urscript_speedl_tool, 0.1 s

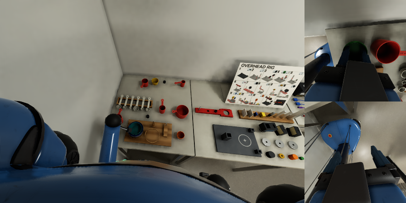R 230 753 -23, 0 100 0, 98 0 -21, 94. L -244 777 259, -24 97 10, 37 0 93, 36. Base. Head 12 58. Camera 807, 0 85 53, 100 0 0

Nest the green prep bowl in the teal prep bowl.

speedl(in_tool([0.000, 0.000, 0.000, 0.00, 0.00, 0.00]), a=5) # right
rq_move(0) # right
speedl(in_tool([0.018, 0.003, -0.090, 0.01, -0.01, 0.04]), a=5) # left
rq_move(131) # left
set_base([0.000, 0.000, 0.00])
set_head([0.00, 0.00])
